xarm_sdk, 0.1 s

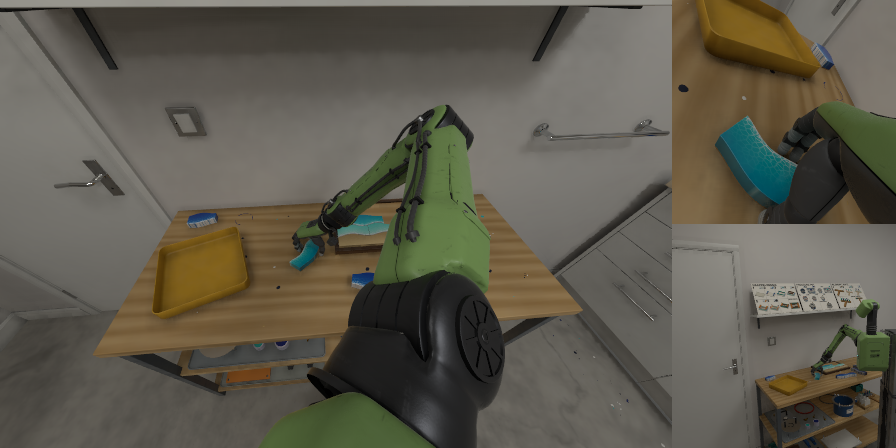R 419 -413 863, 1 0 -100, 97 25 1, 62, tips 15 8 125, 23 85 126, 6 85 125, -10 40 63. Base. Head -57 46. Camera 94 -68 1468, 38 -59 -72, -84 -54 0
arm.set_servo_cartesian([419.1, -412.5, 863.0, 179.3, -0.1, 104.5])
arm.set_gripper_position(551)
arm.move_thumb(15.2, 7.5, 124.6)
arm.move_index(23.4, 84.6, 125.6)
arm.move_middle(5.8, 84.8, 125.5)
arm.move_ring(-9.8, 40.4, 63.4)
base.move(0.0, 0.0, 0.0)
head.move(-57.3, 45.9)

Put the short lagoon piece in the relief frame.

arm.set_servo_cartesian([419.2, -412.5, 863.0, 179.3, -0.1, 104.5])
arm.set_gripper_position(547)
arm.move_thumb(15.0, 8.5, 124.6)
arm.move_index(23.4, 84.9, 125.6)
arm.move_middle(6.6, 85.2, 125.5)
arm.move_ring(-9.8, 39.9, 65.8)
